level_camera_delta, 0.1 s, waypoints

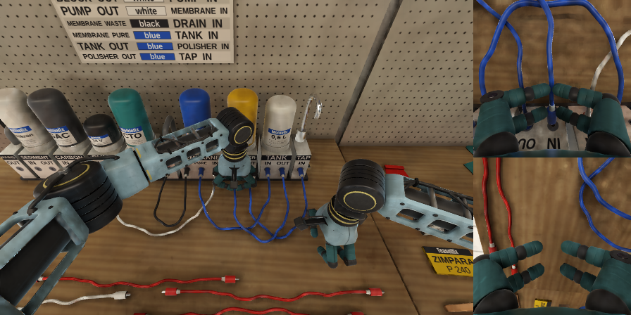R 203 510 221, 0 100 -1, -12 1 99, 22, tips 19 -19 109, 19 19 109, -19 18 109, -19 -19 109. L -6 516 395, -1 100 2, -100 -1 2, 1, tips 19 8 109, 19 -10 109, -19 -13 109, -19 13 109. Base. Head 0 45. Camera 571, 0 71 71, 100 0 0

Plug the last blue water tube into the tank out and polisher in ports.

R501519489500513500500t500500500i500500500m500500500r500500500 L500508505500500500499t500498498i500504498m500503498r500497498 B500500500 E500499
